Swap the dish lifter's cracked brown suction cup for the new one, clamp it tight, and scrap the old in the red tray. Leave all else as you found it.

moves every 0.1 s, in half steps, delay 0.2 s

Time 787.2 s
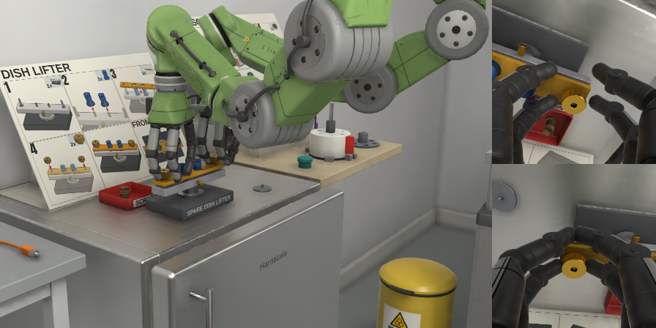C516 R487584564501600500451500413000t518496646i518507646m482518646r482482646e557542539 L466583536501600500470500405030t519523646i518477647m482477646r482523647e510544477

Lt500496501i500505500m500505500r500495500
Lt500496500i500505500m500505500r500499500
Lt500494500i500505500m500500499r500500499
Lt500494500i500505500m500499500
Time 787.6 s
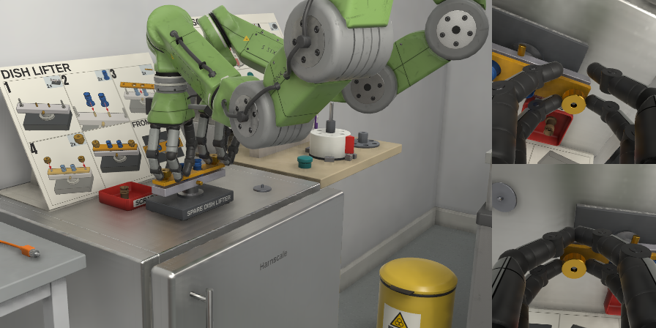C516 R487584564501600500451500413000t518496646i518507646m482518646r482482646e557542539 L466583536501600500470500405019t519518647i518483647m482481647r482519647e510544477

Lt500495500i500505500
Lt500495500i500505500
Lt500495500i500505500r500500501
Lt500495500i500505500r500500501
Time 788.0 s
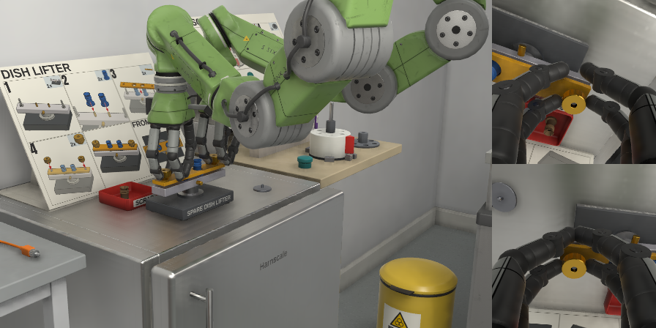C516 R487584564501600500451500413000t518496646i518507646m482518646r482482646e557542539 L466583536501600500470500405007t519512647i518489647m482480647r482520646e510544477

Li500503500m500502500r500499500
Lt500495498i500507497m500509497r500492497
Lt500490495i500515493m500518494r500483494
Lt500485492i500522488m500525490r500476491
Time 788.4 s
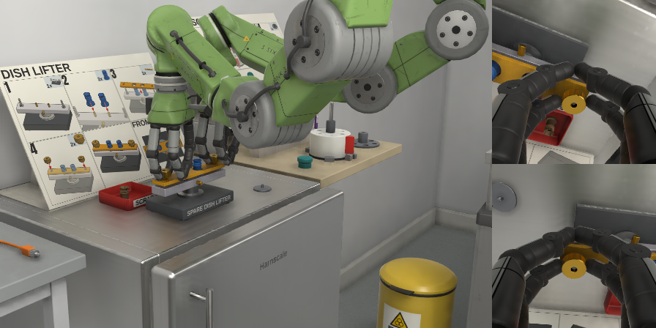C516 R487584564501600500451500413000t518496646i518507646m482518646r482482646e557542539 L466583536501600500470500405000t519506647i518493647m482482647r482519646e510544477

Lt500485492i500522487m500525489r500476490
hold
hold
Li500521488
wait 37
L500498496501510503500
L500498496501522503500
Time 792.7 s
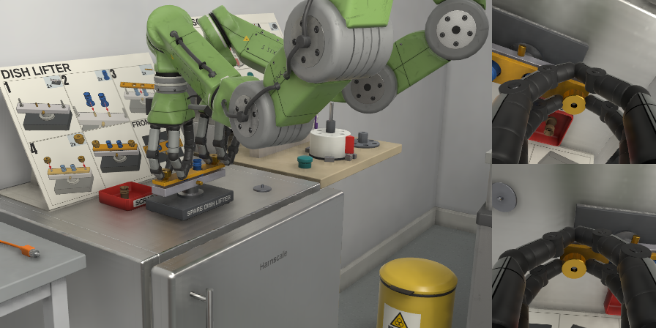C516 R487584564501600500451500413000t518496646i518507646m482518646r482482646e557542539 L466583536501600500470500405000t519505646i518495646m482483646r482518646e510544477

L498498495500528500500
L498498495500528500500
L498498495500528500500
L498498495500528500500
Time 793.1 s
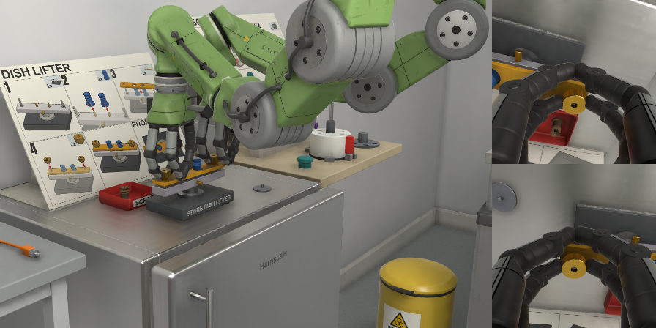C516 R487584564500600500451500413000t518496646i518507646m482518646r482482646e557542539 L466583535500600500455500411000t519505646i518495646m482483646r482518646e510544476

L497498496500528500500
L497498496500528500500
L497498496500528500500
L497500496500528500500
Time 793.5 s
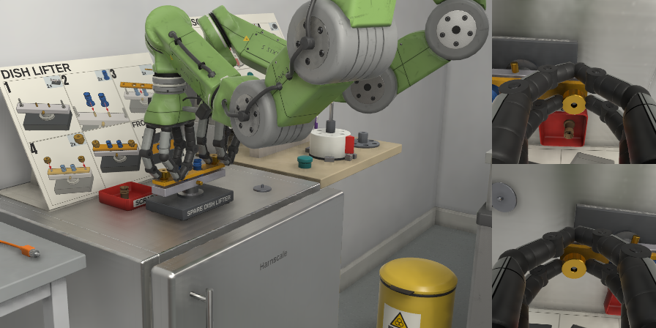C516 R487584564501600500451500413000t518496646i518507646m482518646r482482646e557542539 L466583534500600500437500422000t519505646i518495646m482483646r482518646e510543476

L497500496500526500500
L497500496500526500500
L497500496500528500500
L497500496500528500500
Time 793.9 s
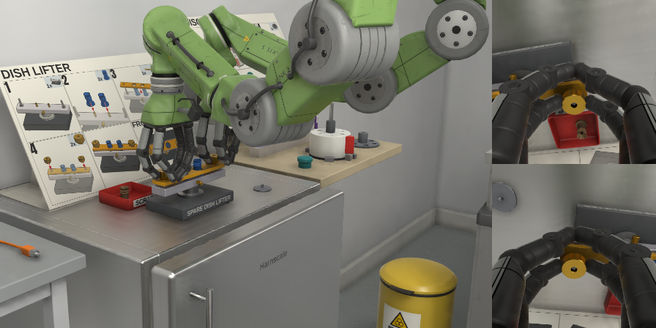C516 R487584564500600500451500413000t518496646i518507646m482518646r482482646e557542539 L465583534500600500423500436000t519505646i518495646m482483646r482518646e510543475

L495500497500528500500
L495500497502528501500
L497500496501528503500
L496500498499528502500
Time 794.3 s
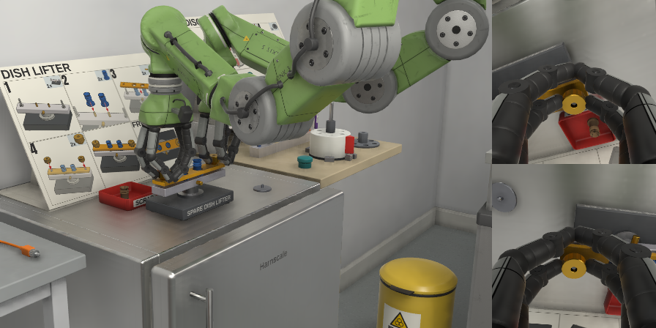C516 R487584564500600500451500413000t518496646i518507646m482518646r482482646e557542539 L464583533501600500411500454000t519505646i518495646m482483646r482518646e510542475

L496500498500528500500
L496498498500528500500
L498498499500526500500
L498498499500526500500
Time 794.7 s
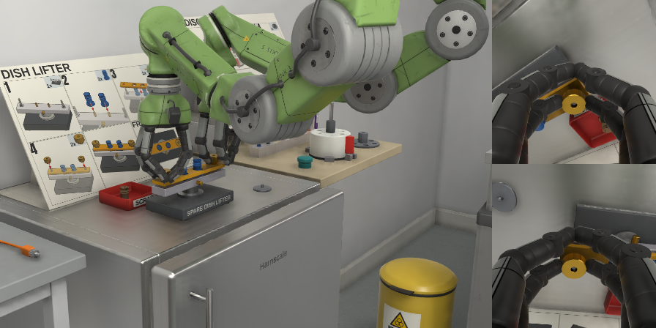C516 R487584564501600500451500413000t518496646i518507646m482518646r482482646e557542539 L463583533500600500403500474000t519505646i518495646m482483646r482518646e510542475

L497498501500528500500
L497498501500528500500
L497498501500528500500
L496498503500528500500
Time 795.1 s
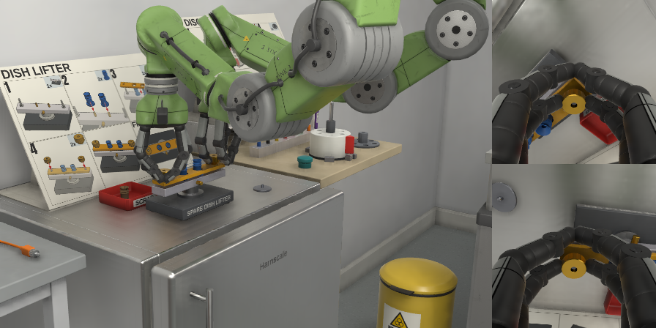C516 R487584564501600500451500413000t518496646i518507646m482518646r482482646e557542539 L462583533500600500400500494000t519505646i518495646m482483646r482518646e509541475

L496498503500528500500
L496498503502528501500
L496498503502528501500
L496498503500528500500
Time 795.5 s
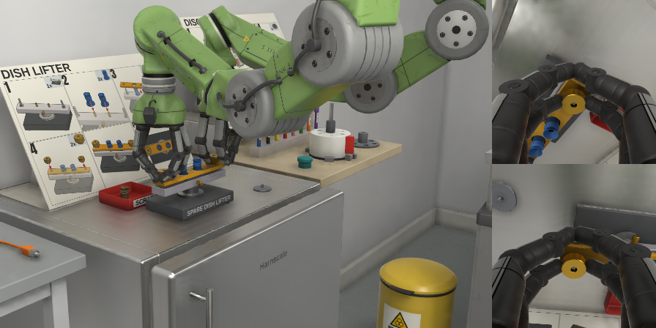C516 R487584564501600500451500413000t518496646i518507646m482518646r482482646e557542539 L461583533500600499401500515000t519505646i518495646m482483646r482518646e509540475

L496498503500528500500
L498498504502526501500
L498500504502526501500
L498500504500528500500
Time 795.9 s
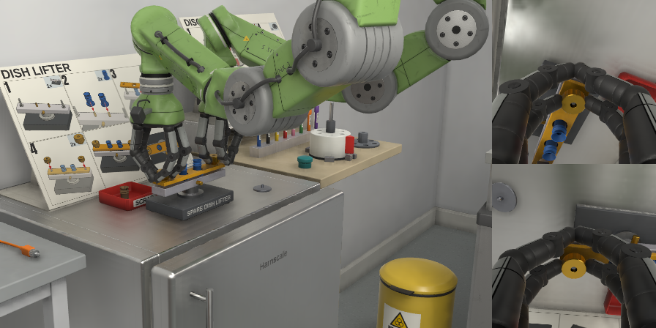C516 R487584564501600500451500413000t518496646i518507646m482518646r482482646e557542539 L460583533500600500407500536000t519505646i518495646m482482647r482517646e508539475

L498498504500528500500
L498498504500528500500
L498498504500528500500
L498498504502528501500
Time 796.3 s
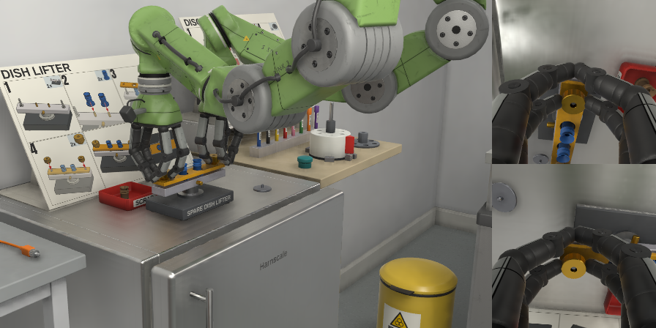C516 R487584564501600500451500413000t518496646i518507646m482518646r482482646e557542539 L459583533500600500416500554000t519505646i518495646m482482647r482517646e508538476

L499498502502526501500
L499498502500526500500
L500498504500528500500
L500498504500528500500
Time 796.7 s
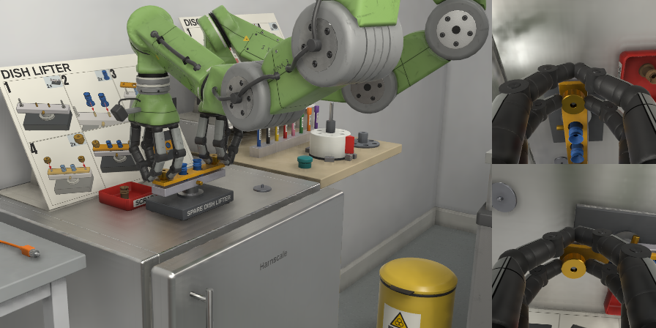C516 R487584564501600500451500413000t518496646i518507646m482518646r482482646e557542539 L458583534500600500431500572000t519505646i518495646m482483647r482517646e507537476

L500498504500528500500
L500498504502528501500
L502498505502526501500
L502498505500526500500
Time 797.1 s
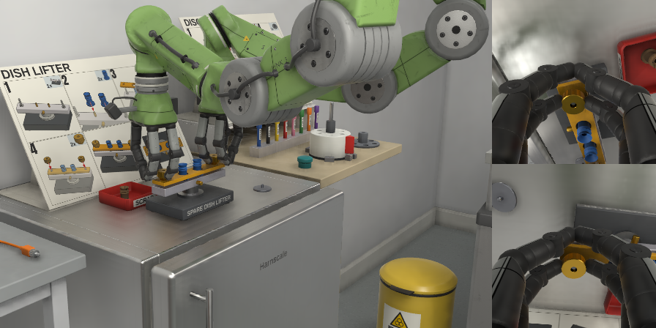C516 R487584564501600500451500413000t518496646i518507646m482518646r482482646e557542539 L458583535500600500446500584000t519505646i518495646m482482647r482517646e507536477

L500498504500528500500
L500498504500528500500
L501498503502528501500
L501498503502528501500
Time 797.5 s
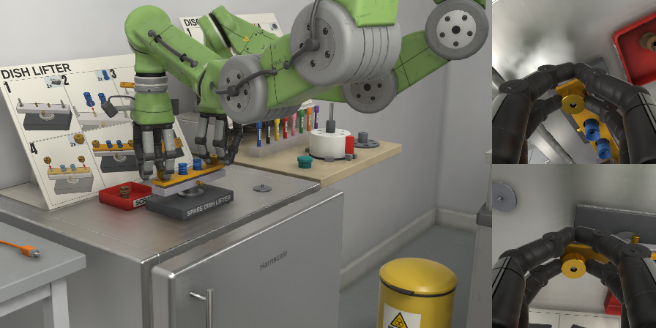C516 R487584564501600500451500413000t518496646i518507646m482518646r482482646e557542539 L457583536500600500464500593000t519505646i518495646m482483647r482517646e506535478

L503498504500526500500
L503498504500526500500
L503498504500528500500
L503498504500528500500
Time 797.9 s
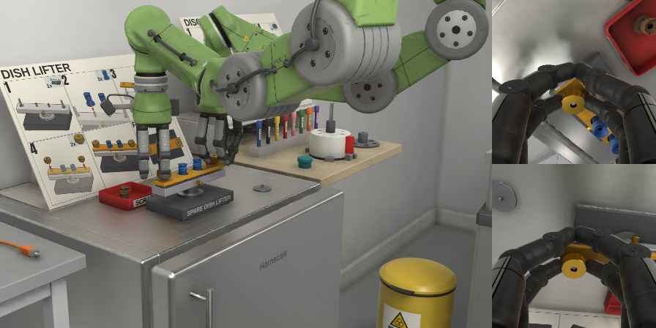C516 R487584564501600500451500413000t518496646i518507646m482518646r482482646e557542539 L457583537500600500484500599000t519505646i518495646m482483647r482517646e506534478

L503498504500528500500
L503498504500528500500
L503498504500528500500
L503498504502528501500
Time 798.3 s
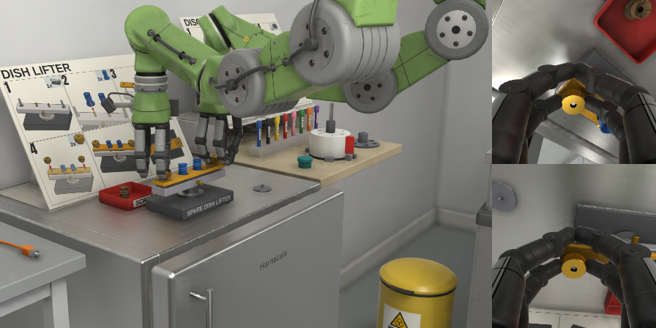C516 R487584564501600500451500413000t518496646i518507646m482518646r482482646e557542539 L457583538500600500505500600000t519505646i518495646m482483647r482517646e506533479

L503498504502526501500
L504500505500526500500
L505500503500528500500
L505498503501528498500
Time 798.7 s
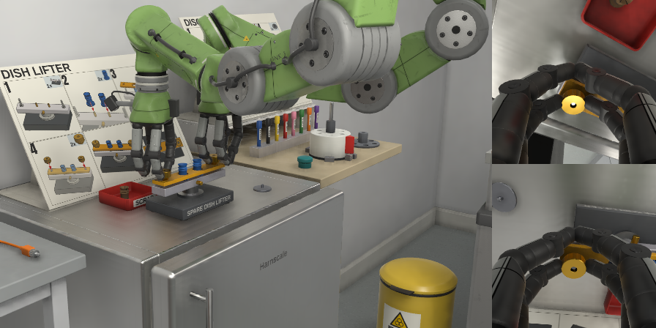C516 R487584564501600500451500413000t518496646i518507646m482518646r482482646e557542539 L457583538499600500525500597000t519505646i518495646m482482647r482517646e506532479

L505500503501528498500
L505500503500526500500
L506498501500516500500
hold
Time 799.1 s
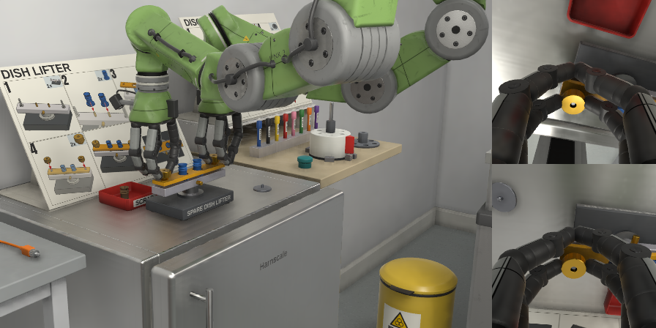C516 R487584564501600500451500413000t518496646i518507646m482518646r482482646e557542539 L458583539500600500545500589000t519505646i518495646m482482647r482517646e506531480

hold
Lt500483490i500525484m500529486r500473487
Lt500474483i500536473m500541475r500462477
Lt500473482i500538471m500543473r500460475
L503498499500500500500t500473482i500538471r500460475
L504498500500506500500r500460475
L504498500500512500500
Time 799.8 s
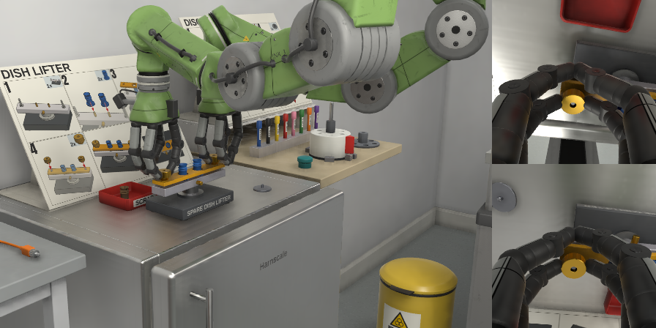C516 R487584564501600500451500413000t518496646i518507646m482518646r482482646e557542538 L458583540500600500549500587000t519504645i518495646m482483646r482516646e506531480

L504498500500516500500
L504498500500516500500m500543473
L503498499
hold
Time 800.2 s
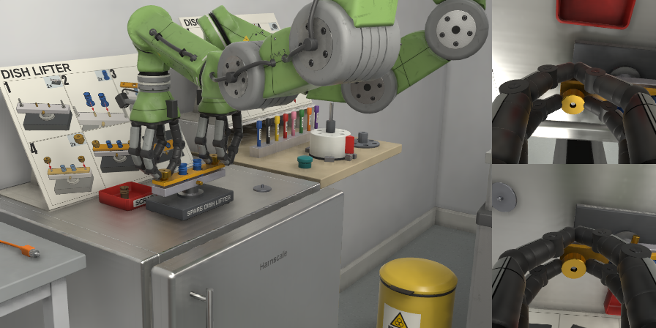C516 R487584564501600500451500413000t518496646i518507646m482518646r482482646e557542539 L458583540499600500557500582000t519504645i518495646m482483646r482516646e506531480

hold
L503498499500508500500
L504498500500514500500
L504498500501516498500
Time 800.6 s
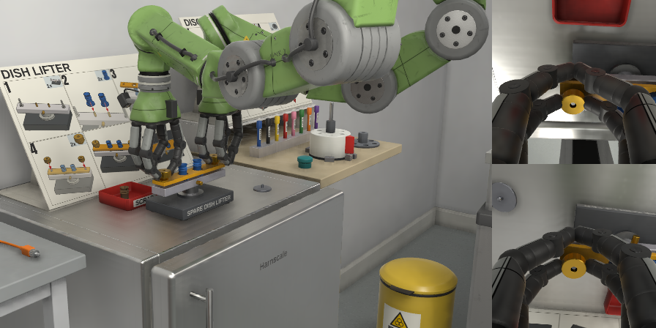C516 R487584564501600500451500413000t518496646i518507646m482518646r482482646e557542539 L458583540500600500561501580000t519504645i518495646m482483646r482516646e506530480

L503498499501516498500
L503498499500512500500
hold
hold
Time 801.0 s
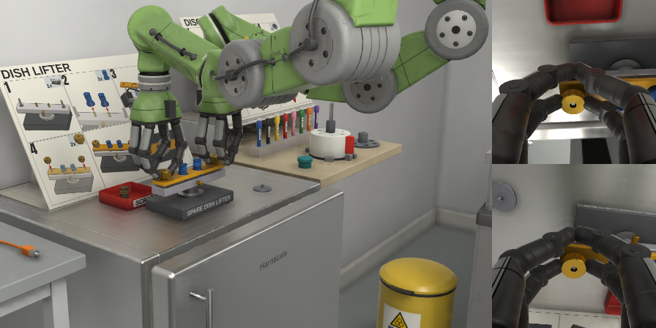C516 R487584564501600500451500413000t518496646i518507646m482518646r482482646e557542538 L458583541500600500568500573000t519504645i518495646m482483646r482517646e506530480

L504498497500506500500
L504498497500514500500
L504498500500518500500
L504498500500516500500
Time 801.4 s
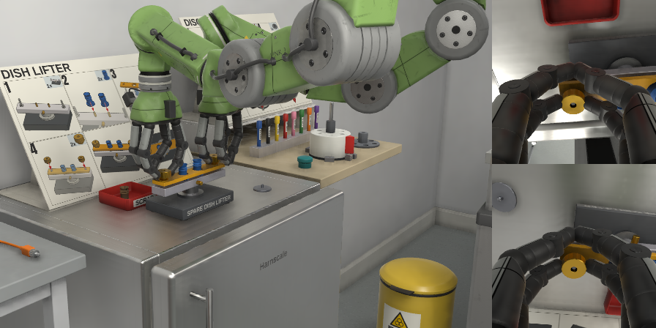C516 R487584564501600500451500413000t518496646i518507646m482518646r482482646e557542538 L459583541500600500571500571000t519504645i518495646m482483646r482517646e506530480

L504498497502510501500
hold
hold
L503498499500508500500
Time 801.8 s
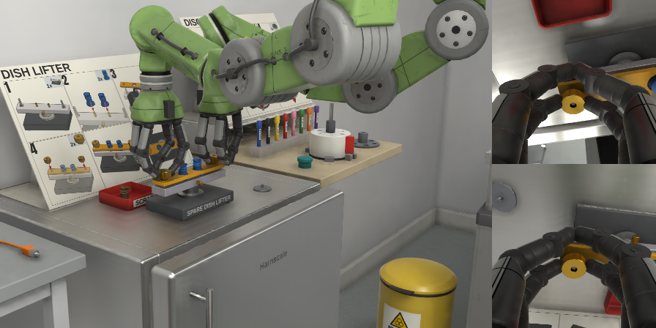C516 R487584564501600500451500413000t518496646i518507646m482518646r482482646e557542538 L459583541499600500577500564000t519504645i518495646m482483646r482517646e507530480

L503498499500516500500
L503498499500518500500
L503498499500516500500
L503498499500510500500
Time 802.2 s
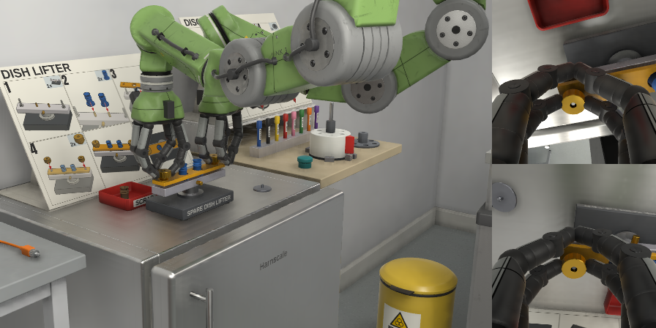C516 R487584564501600500451500413000t518496646i518507646m482518646r482482646e557542539 L459583541499600500581500559000t519504645i518495646m482483646r482517646e507530480

hold
hold
Rt500506497i500490495m500489496r500513496 Lt500477485i500534475m500539477r500463479
Rt500496499i500501498m500496498r500505498 Lt500493494i500515489m500523489r500479490
Rt500485501i500513500m500504500r500497500 Lt500512500i500490499m500501498r500499499
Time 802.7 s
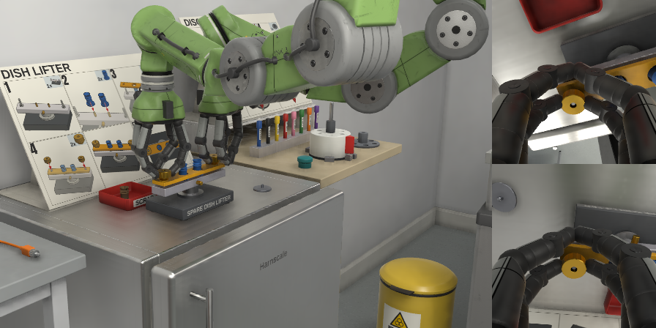C516 R487584564501600500451500413000t518496646i518507646m482518646r482482646e557542539 L459583541499600500584500555000t519504645i518495646m482483646r482517646e507529480

Rt500481501i500517501m500506501r500494500 Lt500519501i500481501m500493500r500507501
Rt500485501m500506501r500494500 Li500481503m500493500r500508501
Ri500509501 Lm500493501r500508501
Rm500502500r500499500 Lm500497500r500503500
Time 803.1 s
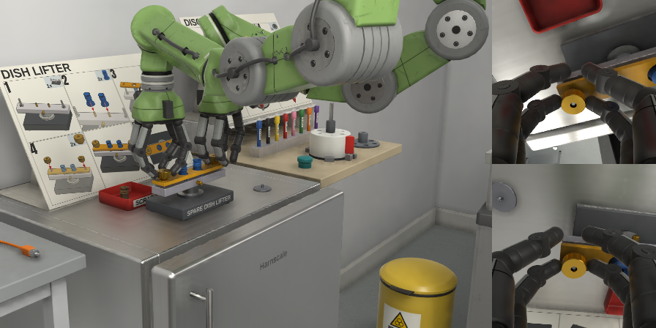C516 R487584564500600500451500413027t518478647i518520646m482523647r482477646e557542539 L459583541499600500584500554023t519521646i518482646m482478646r482522646e507529480

hold
Lm500501500r500499500
hold
R502500501500488500500 L499498497500490500500
R503500504500470500500 L497498494500470500500
R503500506500450500500 L495498493500450500500
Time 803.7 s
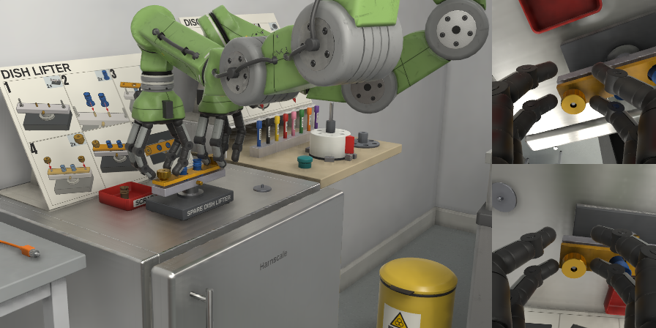C516 R487584564500600500452500412032t518476646i518524647m482524647r482476646e557542539 L459583541500600500584500555032t519524646i518476647m482476646r482525647e506529480

R504498509500432500500 L496500491500434500500
R503498511500424500500 L494498490500424500500
R503498511500420500500 L495500488500420500500
R502500508500428500500 L497500489500428500500
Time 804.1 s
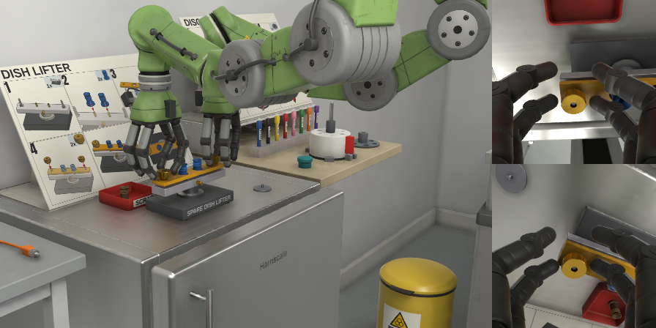C516 R488584566501600500492500400032t518476646i518524647m482524647r482476646e557540539 L458583540500600500555500584032t519524646i518476647m482476647r482525647e506531480

R501500507500440500500 L501500489500440500500
R500498504500460500500 L502498492500460500500
R500498500 L503498495500482500500
R501500498502496501500
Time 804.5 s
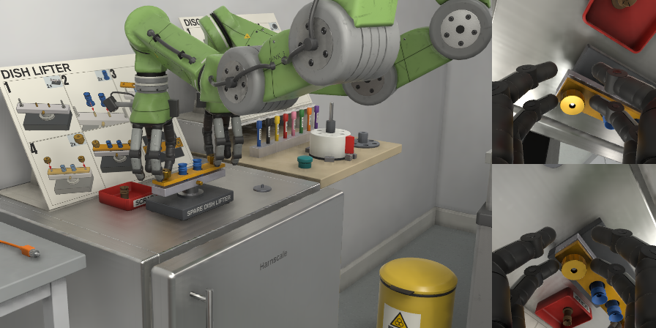C516 R487584568501600500540500409032t518476646i518524647m482524647r482476646e557538540 L457583538500600500508500600032t519524646i518476647m482476647r482525647e506533479

hold
hold
hold
Rt500502500i500497500m500497500r500503500 Lt500498500i500503500m500503500r500497500
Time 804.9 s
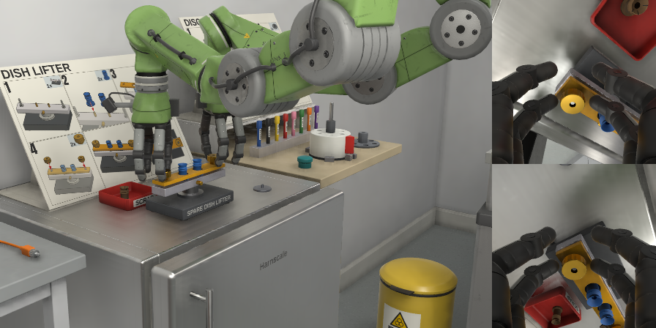C516 R487584568500600501544500410032t518476646i518524647m482524647r482476646e557538540 L457583538500600500504500600032t519524646i518476647m482476647r482525647e506533479

Rt500505500i500495500m500495500r500505500 Lt500496500i500505500m500505500r500495500
Rm500495500 Li500505500r500495500
Rt500505500i500495500m500495500r500505500 Lt500496500i500505500m500505500r500495500
Rt500505500i500495500m500495500r500505500 Lt500496500i500505500m500505500r500495500
Rt500505500i500495500m500495500r500501500 Lt500496501i500505500m500501500r500495500
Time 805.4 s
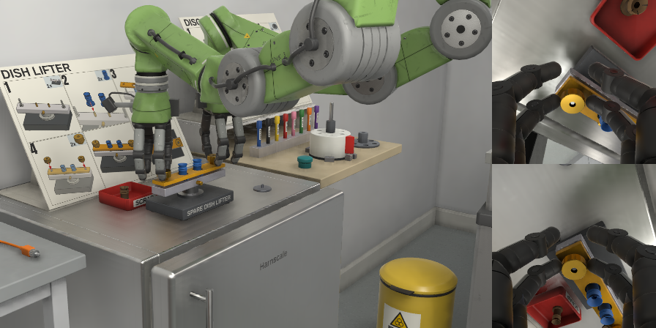C516 R487584568500600501544500410022t518481646i518519647m482520647r482480647e557538540 L457583538500600500504500600023t519520646i518481647m482480647r482520647e506533479

Rt500505500i500495500m500494500r500499500 Lt500496501i500505500m500499500r500494500
Rt500505500i500495500m500499500 Lt500496500i500505500r500499500
Rt500505500i500495500 Lt500494500i500505500
Rt500505500i500495500 Lt500494500i500505500
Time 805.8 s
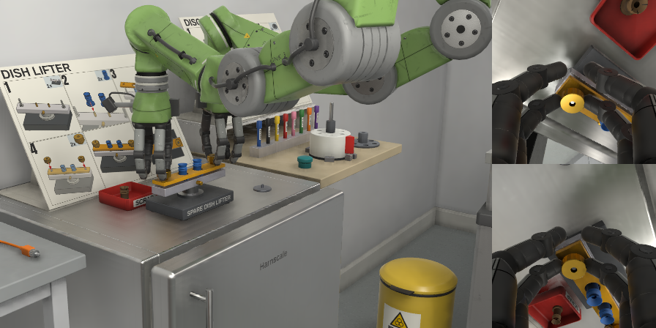C516 R487584568500600500544500410010t518487646i518514647m482516647r482480647e557538540 L457583538500600500504500600012t519515647i518487647m482480647r482516647e506533479

Rt500505500i500495500 Lt500495500i500506500
Rt500505500i500495500 Lt500494500i500506500
Rt500504500i500495500 Lt500498499i500502499m500502499r500497499
Rt500507497i500489495m500486495r500513496 Lt500491496i500512494m500515495r500484494
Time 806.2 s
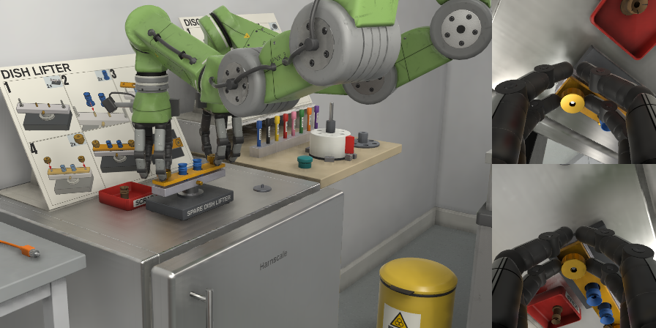C516 R487584568500600500544500410000t518493647i518508647m482518647r482479647e557538540 L457583538500600500504500600000t519508647i518493647m482479647r482518647e506533479

Rt500518490i500474484m500470486r500530487 Lt500497500i500503500m500503500r500496500
R503498499t500527481i500462471m500458473r500542475 Lt500498499i500504498m500504499r500495498
Rt500528479i500461468m500456470r500543471 Lt500487493i500520489m500520491r500479490
Rt500528480r500543472 Lt499475483i500535474m500536479r500463477
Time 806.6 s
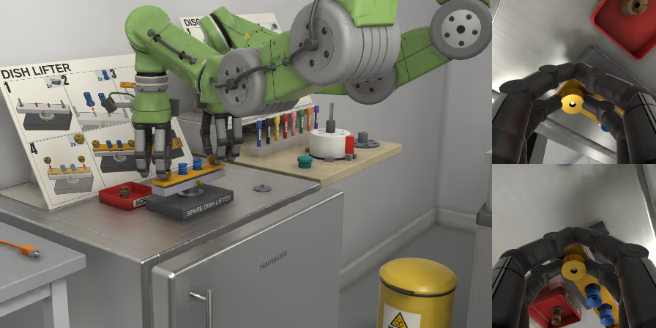C516 R487584568501600501544500410000t518497645i518504645m482514646r482484646e557538540 L457583538500600500504500600000t519506647i518495647m482482646r482515647e506533479

Rt500527481i500461469 Lt499471480i500539468m500542473r500458471
hold
hold
Lt500473481m500540474
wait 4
R502496496500506500500
R502496496500514500500
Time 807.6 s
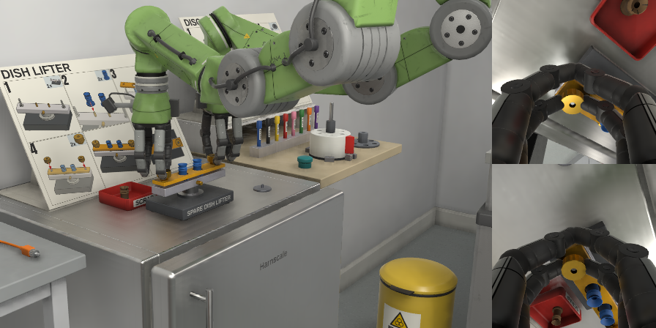C516 R487584568501600501544500410000t518498644i518504645m482514646r482484646e557538540 L457583538500600500504500600000t518504645i518497645m482484645r482513645e506533479

R502496496499516502500
R502496496499516502500
R502496496500516500500
R502496496500516500500
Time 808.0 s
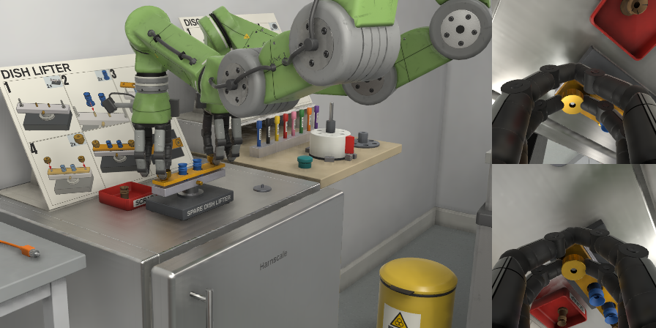C516 R488584568500600500535500406000t518498644i518504645m482513646r482484646e557539539 L457583538500600500504500600000t518504645i518497645m482484645r482513645e506533479

R502496496502518501500
R502496496502516501500
R502496496500510500500
hold
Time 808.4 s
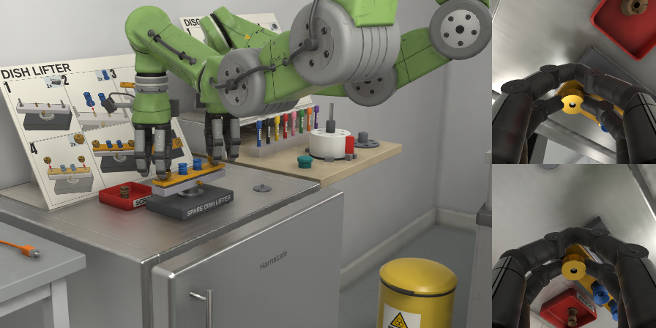C516 R488584567501600501524500403000t518498644i518504645m482514646r482484646e558540539 L457583538500600500504500600000t518504645i518497645m482484645r482513645e506533479

hold
R502496496499508502500
R502494496499514502500
R502494496500516500500
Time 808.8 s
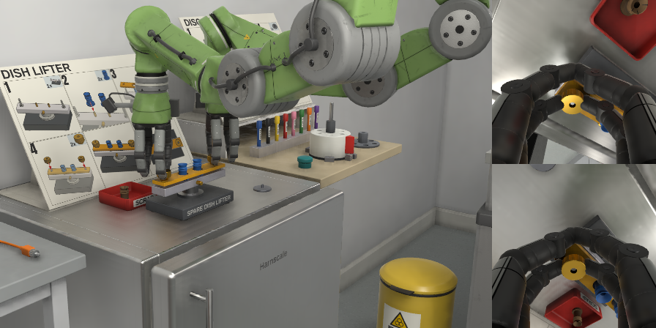C516 R488584567501600500521500402000t518498644i518504645m482513646r482484646e558540539 L457583538500600500504500600000t518504645i518497645m482484645r482513645e506533479

R502496496502518501500
R502496496502518501500
R502494496500516500500
R502496496500516500500
